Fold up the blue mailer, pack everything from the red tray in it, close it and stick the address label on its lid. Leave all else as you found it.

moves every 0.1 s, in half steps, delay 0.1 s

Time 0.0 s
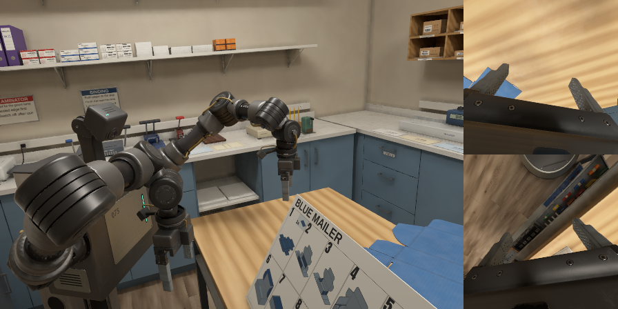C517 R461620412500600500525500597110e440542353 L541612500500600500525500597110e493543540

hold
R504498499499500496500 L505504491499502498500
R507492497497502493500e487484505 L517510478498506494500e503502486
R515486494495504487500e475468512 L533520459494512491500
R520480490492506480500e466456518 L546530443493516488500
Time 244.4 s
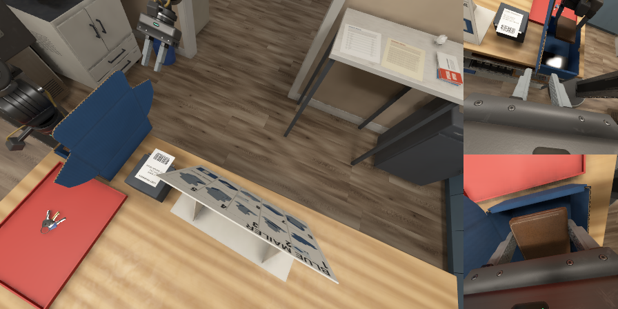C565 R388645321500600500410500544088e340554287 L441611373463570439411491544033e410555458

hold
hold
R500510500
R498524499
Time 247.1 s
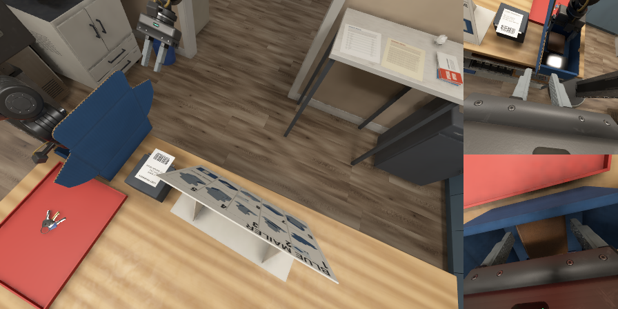C565 R387661320500600500410500544102e343565286 L440611373463570439411491544033e411555458

R484410465500500500494
R472434443500500500494
R463460426500500500494e448466453
R457484415499500502494
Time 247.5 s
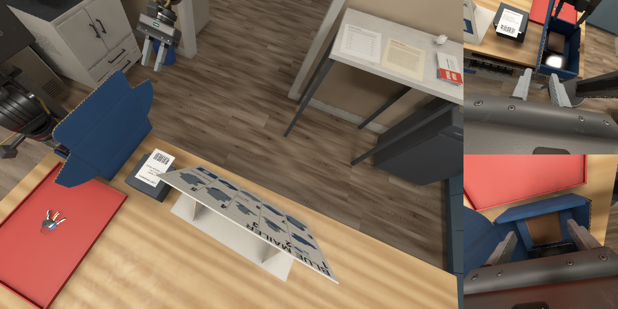C565 R385644315501600500410501544092e336554281 L440611373463570439411491544033e411555458

R458498409499500502494
R462514409500500500494
R466526410500500500494
R466532410500500500494
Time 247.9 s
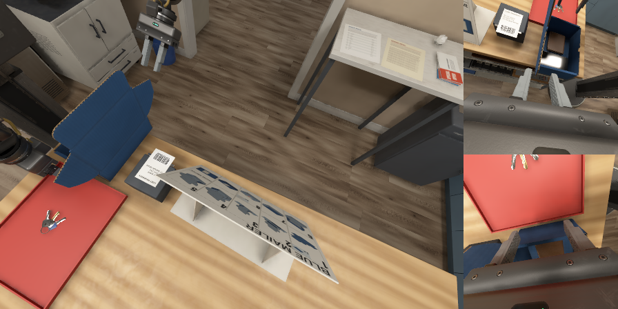C565 R377642297500600500410500544080e326552270 L440611373463570439411491544033e410555458

R463532411499500502494
R462534413500500500494e455516457
R462538413500500500493
R466548421
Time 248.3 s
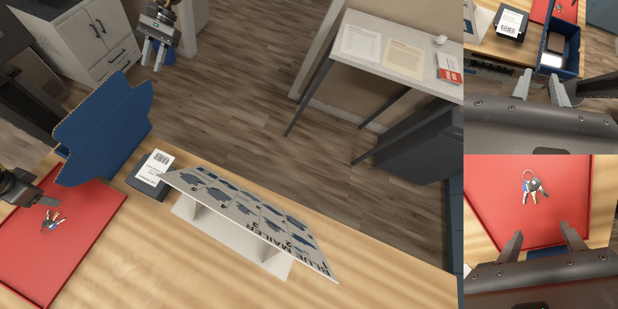C565 R370649280500600500410500544068e317556260 L440611373463570439411491544033e410555458

R472558432
R481558453
R489550474
R495530491498500499500
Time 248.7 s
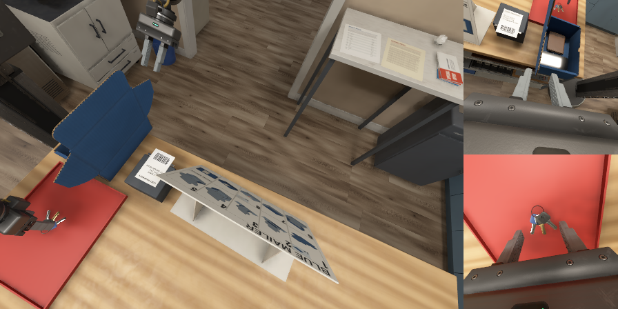C565 R364659267500600501410499544065e311563254 L440611373463571439411491544033e410555458

R498512499498500499503
hold
hold
R500500500500500500496
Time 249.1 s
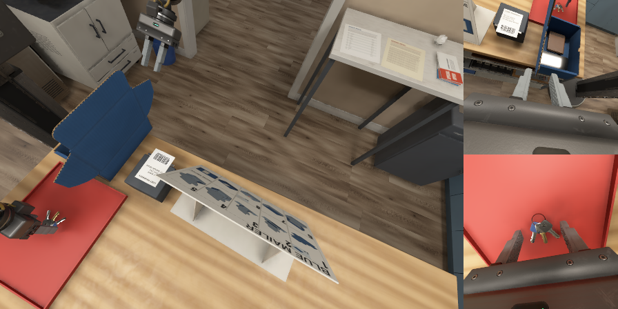C565 R364663266500600500410500544068e311565254 L440611373463570439411491544033e410555458

hold
hold
hold
R499502502
R501506503500500500497
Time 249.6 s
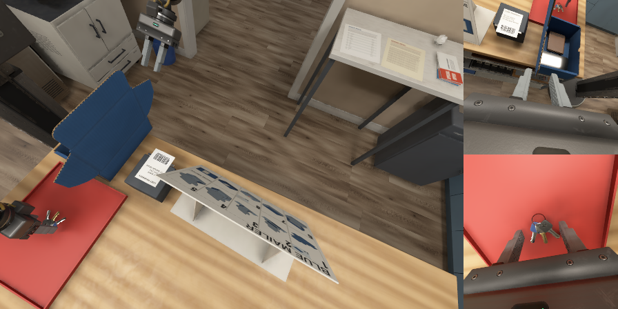C565 R364663266500600500410500544064e311565254 L440611373463570439411491544033e410555458

R501512503
R503516503
R501520503
R503518503500500500497
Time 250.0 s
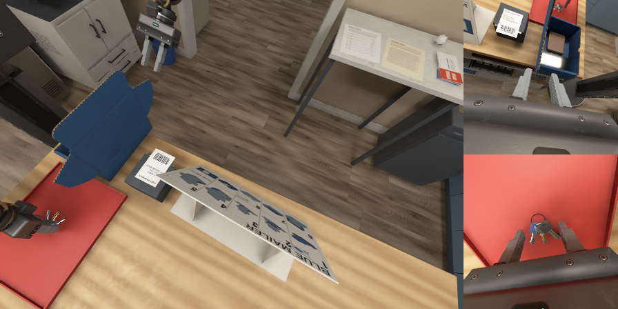C565 R364665266500600500410500544061e311567254 L440611373463570439411491544033e410555458

R501516503500500500507
R501512503
hold
hold
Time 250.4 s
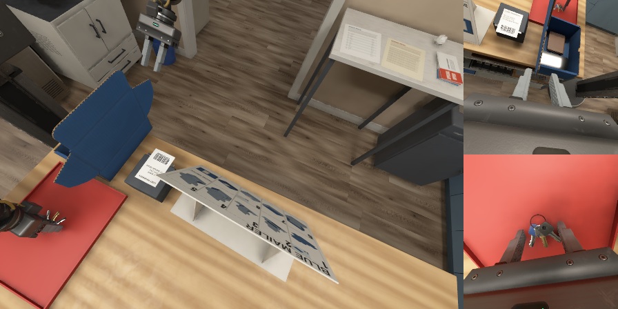C565 R365668266500600500410500544058e312569254 L440611373463570439411491544033e410555458

hold
hold
hold
R499506502500500500496
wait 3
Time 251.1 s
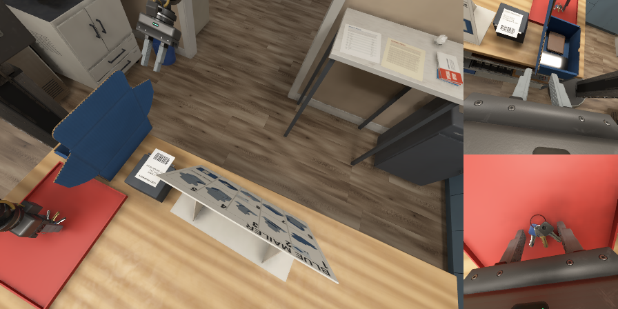C565 R365668267500600500410500544054e313569254 L440611373463570439411491544033e410555458

R500506500500500500496
hold
R500506500500500500496
hold
R500506500500500500496
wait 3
R500494500
R500480500
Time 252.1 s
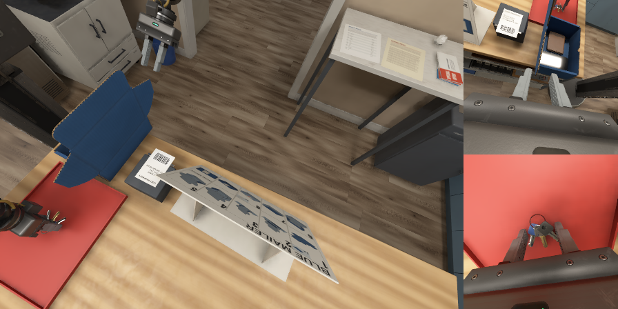C565 R365668267500600500410500544050e313569254 L440611373463570439411491544033e410555458

R502468501
R500466504
R498476504e498480504
hold
